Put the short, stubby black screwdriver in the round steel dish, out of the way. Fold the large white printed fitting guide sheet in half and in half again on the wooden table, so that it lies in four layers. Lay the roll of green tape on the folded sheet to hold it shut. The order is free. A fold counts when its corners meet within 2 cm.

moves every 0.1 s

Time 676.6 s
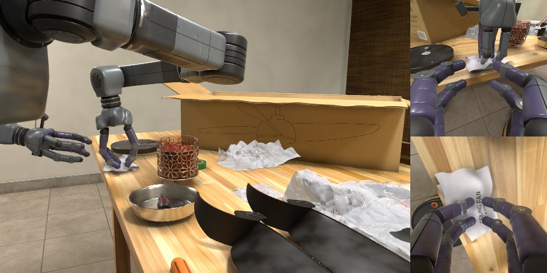C510 R433568513514599503598486514013t522484676i522516676m478516676r478485676e510490450 L398560520597523503503500400050t522535676i522466676m478466676r478535676e256495463

R503502504500517500500
R503501504500517500500i500500499
R504501503499516500500i500499500
R503501503499516500500i500499500
R503501503500516499500t500500501i500500501
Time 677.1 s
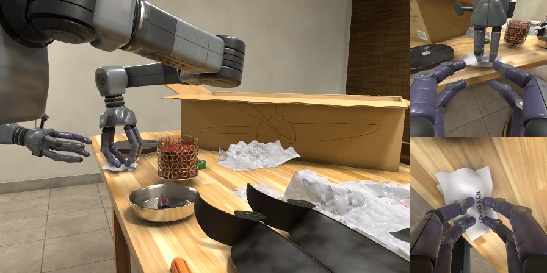C510 R435568514513599498598487484012t522484676i522515676m478516676r478485676e509492450 L398560520597523503503500400050t522535676i522466676m478466676r478535676e256495463

R503501504500516499500
R503502504500516500500r500499501
R503502504500516500500
R504502504500516500500i500500499
R504502504500516500500r500499500
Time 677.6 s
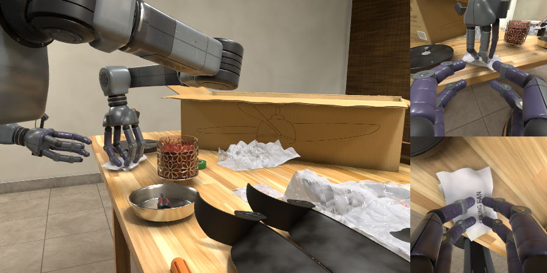C510 R436568516512599494588486455012t522485676i522516676m478516676r478485676e508494451 L398560520597523503503500400050t522535676i522466676m478466676r478535676e256495463

R504502504500516500500
R503502503500516500500t500499500
R503502503500516500500
R502502502500516500500
R501501501499516500500r500498500
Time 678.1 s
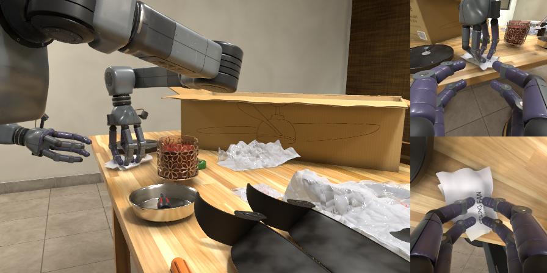C510 R437568518510599491571487431012t522485676i522516676m478516676r478485676e507495451 L398560520597523503503500400050t522535676i522466676m478466676r478535676e256495463

R501501501499516500500
R501501501500516500500
R501501501500516499500
R501501501500516500500r500499501
R500501501500516500500
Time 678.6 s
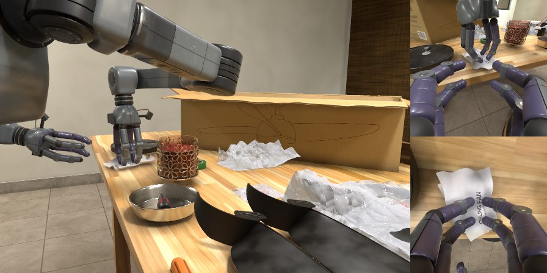C510 R437568518507599488547487413012t522484676i522516676m478516676r478484676e507497451 L398560520597523503503500400050t522535676i522466676m478466676r478535676e256495463

R500501500500516500500
R500501500500516500500r500499501
R501501501500511500500
hold
Rt499500500
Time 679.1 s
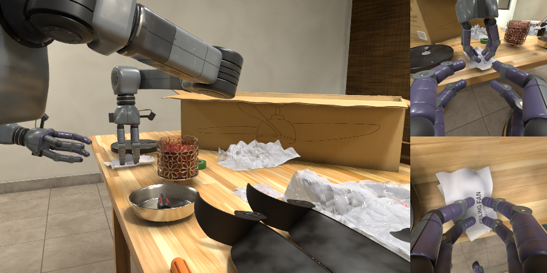C510 R437568519504599487526487404012t522484676i522516676m478516676r478485676e507498450 L398560520597523503503500400050t522535676i522466676m478466676r478535676e256495463

hold
hold
R502501500 L506499497499497500500t500498500i500502500m500501500r500498500e500503496
L511498493498494501500t500496500i500503500m500503500r500497500e499504492
R503502501 L514497491498493501500t500495499i500507498m500507498r500492498e499503494
R504502501t501500500 L514497491498493501500t500496500i500504500m500504500r500496500e500500499
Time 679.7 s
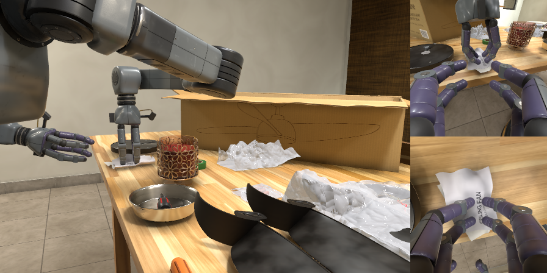C510 R437568519504599487527487404012t521484676i522516676m478516676r478485676e507498450 L402560518597524509510498400044t522531676i522468676m478469676r478531676e256496461

R504501501r500498500 L514497492498493501500t500495498i500507498m500507498r500492498e500496505
R504501501 L514497492498493501500t500498501i500501501m500501501r500499501e501492511
L514497492499494501500t500496499i500505499m500506499r500494499e502490516
L513497492499494501500t500499501i500501501m500501501r500500501e504490518
R500501500t500499500 L511498493498494500500t500497499i500504499m500504499r500495499e505489519
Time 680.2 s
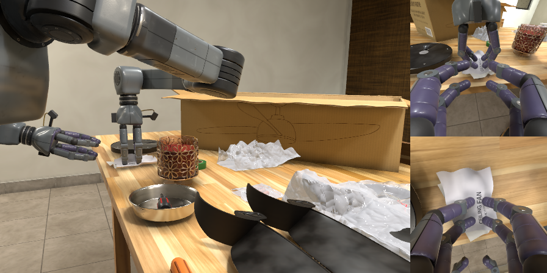C510 R439568519504599487526487404012t522485676i522516676m478516676r478484676e507498449 L410558514594526520522495403033t522526675i522474675m478475675r478525675e256492467

L510498494498495500500t500500501i500499501m500499501r500502501e505492518
Rr500499501 L509498495499496501500t500498500i500501500m500500501r500500501e505496515
L509498495499495501500t500498499i500503499m500503499r500496499e505499512
L510497494499495500500t500499500i500501500m500501500r500499500
L509498494499497500500
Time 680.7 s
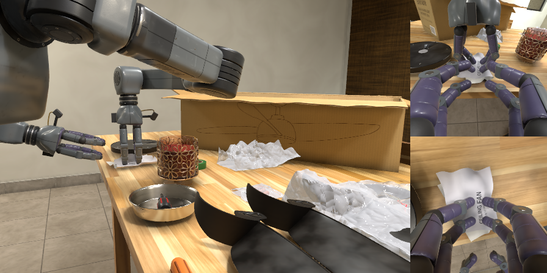C510 R439568519504599487526487404012t522485676i522516676m478516676r478484676e507498449 L415557511592527528532493405028t522524675i522477675m478477675r478522675e259491475

L504499497499499501500
L501500500
L500500500r500501500
hold
hold
Rt500500501
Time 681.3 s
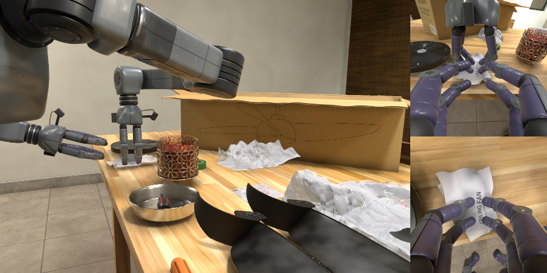C510 R439568519504599487526487404012t522484676i522516676m478516676r478484676e507498449 L416557510591528529532492406030t522525676i522476676m478476676r478524676e260491476

L501502501
L504504502499499500500
L507505503498499499500
L508505504
L507505504499500500500
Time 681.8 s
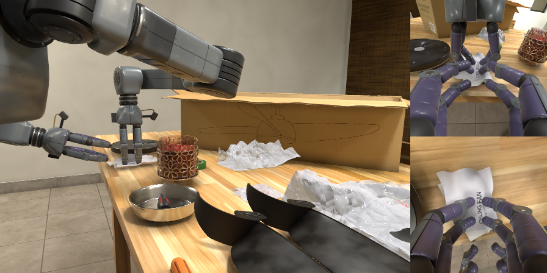C510 R439568519504599488526487404012t522485676i522516676m478516676r478484676e507498449 L419559512591528530533490406030t522525676i522476676m478476676r478524676e262495477

L507505503499500500500
L505506503e505505506
L503505502499500500500e502502504
Rt499499500 L500504500e502500502
L499505499e501500501
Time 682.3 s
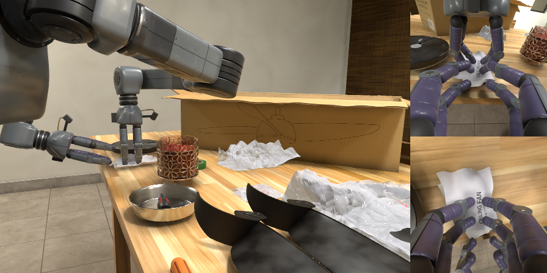C510 R439568519504599488526487404012t522485676i522516676m478516676r478484676e507498449 L421562513591528529533489406030t522525676i522476676m478476676r478524676e264498479

L500505500e501502501
Rt500499500 L500504501e502502501
L500504500e501502500
L500505500e501502500
L500504500e501501501
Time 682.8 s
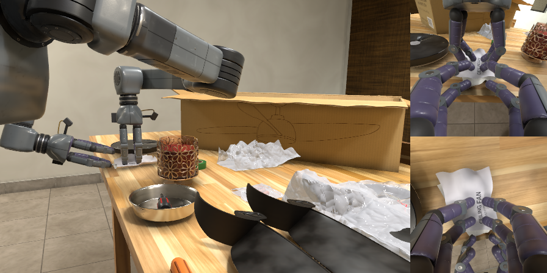C510 R439568519504599487526487404012t522484676i522516676m478516676r478484676e507498449 L421564513591528529533489406030t522525676i522476676m478476676r478524676e264499480

Le500500501
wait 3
Lm500499500
Rt501499500 Lm500499501
Lm500498501
hold
hold
R500501499499499500500
R500501498499497500500
